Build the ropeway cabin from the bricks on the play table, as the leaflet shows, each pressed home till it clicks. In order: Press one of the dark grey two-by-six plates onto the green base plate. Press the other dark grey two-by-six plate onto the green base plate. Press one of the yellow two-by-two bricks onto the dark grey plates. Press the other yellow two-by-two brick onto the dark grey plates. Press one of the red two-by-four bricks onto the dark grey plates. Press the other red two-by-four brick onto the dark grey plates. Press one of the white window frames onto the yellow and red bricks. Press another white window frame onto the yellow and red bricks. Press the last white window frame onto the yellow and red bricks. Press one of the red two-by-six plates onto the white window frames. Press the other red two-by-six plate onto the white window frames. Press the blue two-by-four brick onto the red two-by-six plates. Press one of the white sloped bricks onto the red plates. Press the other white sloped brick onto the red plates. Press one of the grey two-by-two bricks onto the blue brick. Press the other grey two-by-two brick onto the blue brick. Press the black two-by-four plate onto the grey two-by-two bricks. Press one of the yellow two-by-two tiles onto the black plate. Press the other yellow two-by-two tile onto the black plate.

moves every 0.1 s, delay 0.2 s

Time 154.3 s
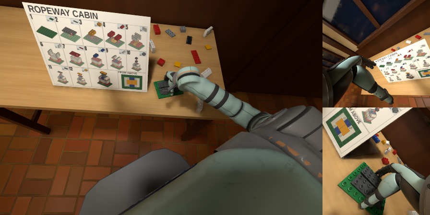C565 R524641343500600500472500596080t513493604i518585605m504586605e595606284 L453527312500600500550500413081t513510603i518411604m503410605e414484236 E470555

R500498496
R500498496
R501498497e502498502
R501498497
R500498497
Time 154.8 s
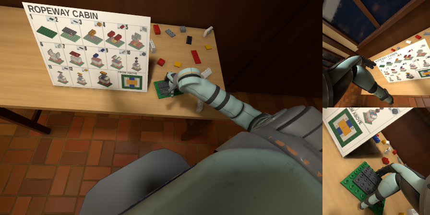C565 R525641341500600500472500596080t513493604i518585605m504586605e596606284 L453527312500600500550500413081t513510603i518411604m503410605e414484236 E470555

R500498497
hold
hold
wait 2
R499497500
R499495501
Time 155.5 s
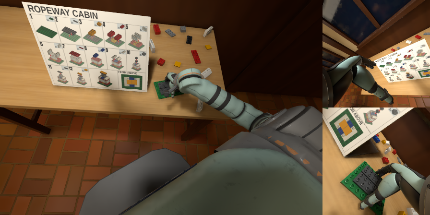C565 R525640341500600500472500596080t513493604i518585605m504586605e597605283 L453527312500600500550500413081t513510603i518411604m503410605e414484236 E470555

R499494502
R499494502
R499493502
R499493502
R499494502
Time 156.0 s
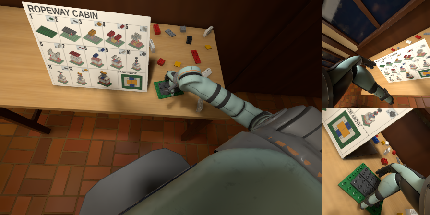C565 R525638342500600499472500596080t513493604i518585605m504586605e596605285 L453527312500600500550500413081t513510603i518411604m503410605e414484236 E470555

R499495502
R499494503
R499495502
hold
hold
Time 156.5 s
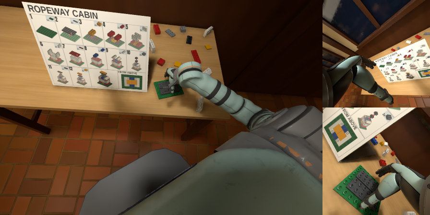C565 R524636344500600500472500596080t513493604i518585605m504586605e596605287 L453527312500600500550500413081t513510603i518411604m503410605e414484236 E470555

R500498499t500502500i500499500m500498500
R499498500t500505500i500496500m500495500
R499499501t500505500m500495500
R499500502t500505500i500496500m500495500
R499499502t500504500i500496500m500495500
R499499501501499500500t500505500i500496500m500495500
R499499501t500505500i500496500m500495500
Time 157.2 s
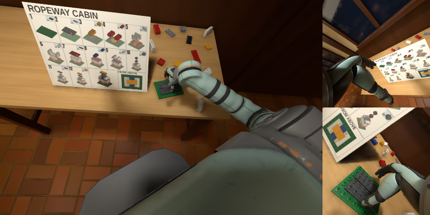C565 R524636345500600499472500596070t513498605i518581606m504581605e595605287 L453527312500600500550500413081t513510603i518411604m503410605e414484236 E470555

Rt500505500i500496500m500495500
R499499500t500505500i500496500m500495500
R499499501t500504500i500496500m500495500
R499499501t500504500i500496500m500495500
R499500500t500504500i500496500m500495500
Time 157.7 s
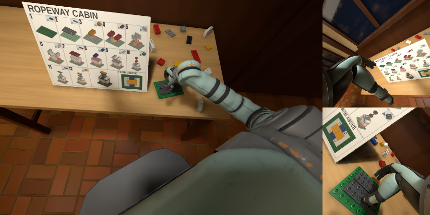C565 R523637346500600500472500596056t513505605i518575606m504573605e595605288 L453527312500600500550500413081t513510603i518411604m503410605e414484236 E470555

R499501499t500504500i500496500m500495500
R500501499t500504500i500496500m500495500
R500501499t500504500i500496500m500495500
R500500499t500504500i500495500m500495500
Rt500504500i500495500m500495500
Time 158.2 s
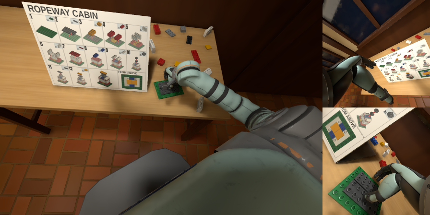C565 R523638346500600500472500596044t513511605i518569606m504566605e595605288 L453527312500600500550500413081t513510603i518411604m503410605e414484236 E470555

Rt500504500i500495500m500495500
Rt500504500i500494500m500495500
Rt500504500i500494500m500495500
Rt500504500i500494500m500495500
R500499499t500505500i500494500m500495500
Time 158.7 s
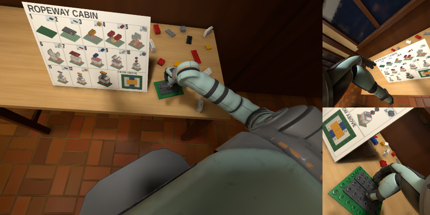C565 R523638346500600500472500596031t513516605i518562606m504558605e595605288 L453527312500600500550500413081t513510603i518411604m503410605e414484236 E470555

R500500499t500505500i500494500m500495500
R500500499t500505500i500494500m500495500
R500500499t500505500i500493500m500495500
R500501499t500505500i500493500m500495500
R500498499t500505500i500499499m500495500
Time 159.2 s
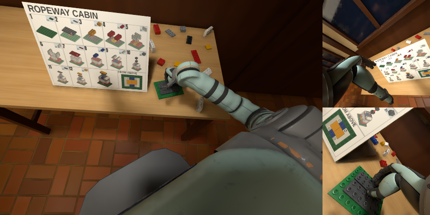C565 R523639346500600500472500596017t513522605i518553606m504551605e595605288 L453527312500600500550500413081t513510603i518411604m503410605e414484236 E470555

Rt500505500m500496500
Rt500505500m500495500
Rt500506500
Rt500503499i500499500m500501500
Rt500505498i500496499m500500499
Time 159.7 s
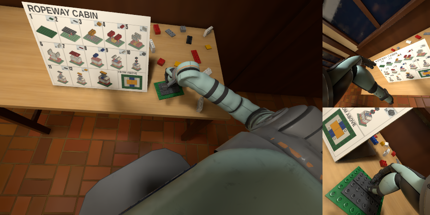C565 R523638346500600500472500596006t513529605i518550605m504544605e595605288 L453527312500600500550500413081t513510603i518411604m503410605e414484236 E470555

Rt500505498i500494499m500499499
R500501499t501509497i500492498m500496499
R500504499t501511496i499492498m500496499
R500506498
R500508498
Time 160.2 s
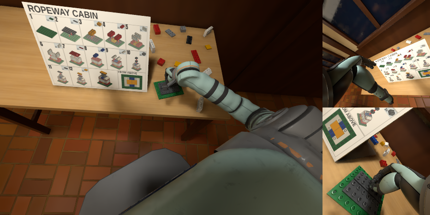C565 R523639347500600500472500596000t513536603i518545604m504542604e595605288 L453527312500600500550500413081t513510603i518411604m503410605e414484236 E470555

R500509498i500495498
R501510498499500499500m500497499
R501511497i500495498
Rm500498499
R501511497
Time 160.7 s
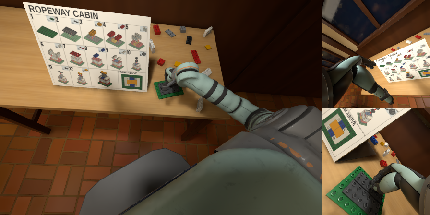C564 R523640348499600501472498596000t513537603i517544604m504540604e594605288 L453527313500600500550500413081t513510603i518411604m503410605e414484237 E470555

hold
R501512496
hold
hold
R500503498499500499500
R500505497
